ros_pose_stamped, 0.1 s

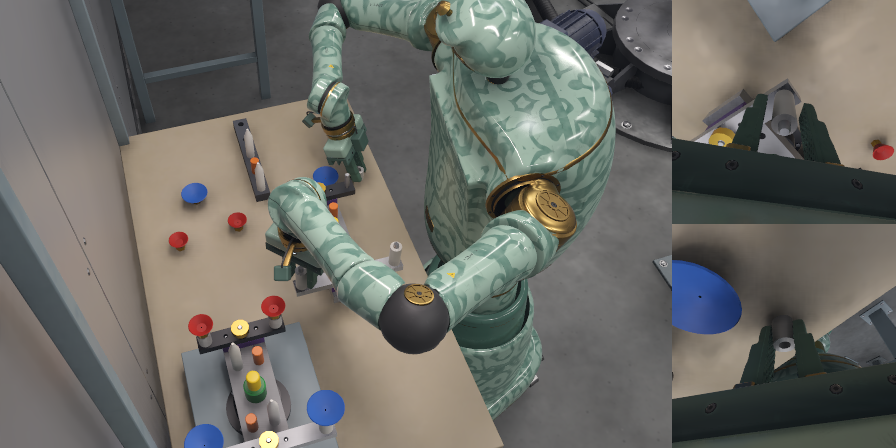R 277 -151 20, -29 18 -94, -52 -86 0, 19. L 443 161 123, 0 0 -100, 77 -63 0, 34. Base. Camera 503 857 1223, -10 -59 -80, -99 16 1
right_pose: {position: {x: 0.2773, y: -0.1506, z: 0.0203}, orientation: {x: -0.949, y: 0.264, z: 0.166, w: 0.047}}
right_gripper: {position: 0.0194}
left_pose: {position: {x: 0.4429, y: 0.1612, z: 0.1226}, orientation: {x: -0.904, y: -0.427, z: -0.001, w: 0.001}}
left_gripper: {position: 0.0340}
base: {forward: 0.0000, left: 0.0000, turn_left: 0.000}

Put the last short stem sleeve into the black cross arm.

right_pose: {position: {x: 0.2776, y: -0.1516, z: 0.0309}, orientation: {x: -0.949, y: 0.264, z: 0.166, w: 0.047}}
right_gripper: {position: 0.0000}
left_pose: {position: {x: 0.4435, y: 0.1612, z: 0.1351}, orientation: {x: -0.904, y: -0.427, z: -0.001, w: 0.001}}
base: {forward: -0.0001, left: 0.0000, turn_left: 0.000}
